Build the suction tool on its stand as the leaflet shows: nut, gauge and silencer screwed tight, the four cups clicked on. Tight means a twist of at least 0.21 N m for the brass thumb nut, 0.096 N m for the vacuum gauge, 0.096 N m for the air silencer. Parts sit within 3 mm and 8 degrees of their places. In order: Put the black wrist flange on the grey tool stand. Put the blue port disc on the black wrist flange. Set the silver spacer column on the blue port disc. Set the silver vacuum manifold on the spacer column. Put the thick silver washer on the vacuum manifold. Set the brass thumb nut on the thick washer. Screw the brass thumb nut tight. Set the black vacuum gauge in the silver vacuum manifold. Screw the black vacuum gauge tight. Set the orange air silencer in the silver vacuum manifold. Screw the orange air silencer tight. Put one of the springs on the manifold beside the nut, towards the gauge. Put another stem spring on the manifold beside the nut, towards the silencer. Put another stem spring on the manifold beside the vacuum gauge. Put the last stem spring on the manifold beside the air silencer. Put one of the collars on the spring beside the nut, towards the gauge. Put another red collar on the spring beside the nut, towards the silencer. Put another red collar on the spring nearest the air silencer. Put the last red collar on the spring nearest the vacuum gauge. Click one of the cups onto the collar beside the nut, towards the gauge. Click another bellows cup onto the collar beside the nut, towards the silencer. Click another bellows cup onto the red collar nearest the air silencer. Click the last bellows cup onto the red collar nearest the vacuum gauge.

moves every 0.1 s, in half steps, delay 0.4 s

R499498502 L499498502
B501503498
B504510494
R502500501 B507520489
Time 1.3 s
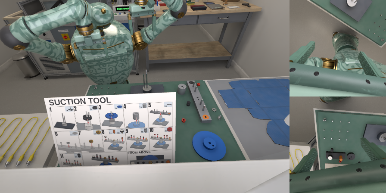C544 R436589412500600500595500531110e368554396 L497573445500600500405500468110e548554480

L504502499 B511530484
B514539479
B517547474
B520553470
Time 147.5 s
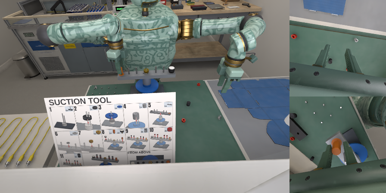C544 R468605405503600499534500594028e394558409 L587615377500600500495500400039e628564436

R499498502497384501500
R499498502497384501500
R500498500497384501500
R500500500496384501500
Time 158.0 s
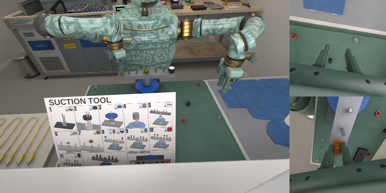C544 R468605405502600499528499404018e394550413 L587615376500600500495500400039e628564436

R501498504503616497500
R501498504503616497500e501506498
R503500505503618497500
R503500505503618497500
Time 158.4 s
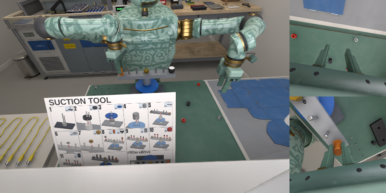C544 R468605405502600498445500417018e394552412 L587615376500600500495500400039e628564436

R503500505504618495500
R503500505504616495500e498508499
R503500505504616495500
R503500505504618495500
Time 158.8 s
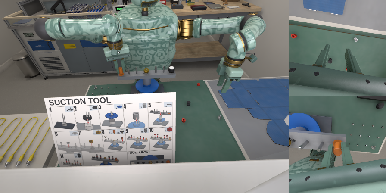C544 R467605405502600498401501488018e394553412 L587615376500600500494500400039e628564436

R503500505502618494500
R503500503501618496500
R503500503501618496500
R503500503501616496500
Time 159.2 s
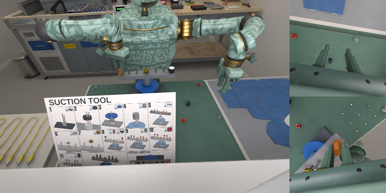C544 R467605405501600499426502568018e394554411 L587615376500600500494500400039e628564435

R503500503501590496500e498506499
R503500503501546496500
hold
hold
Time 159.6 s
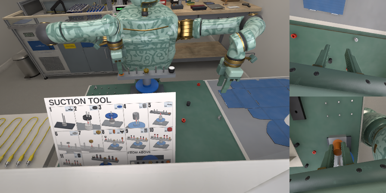C544 R467605405502600499504501600018e394557410 L587615376500600500494500400039e628564436

R503498503501500498510
hold
hold
hold
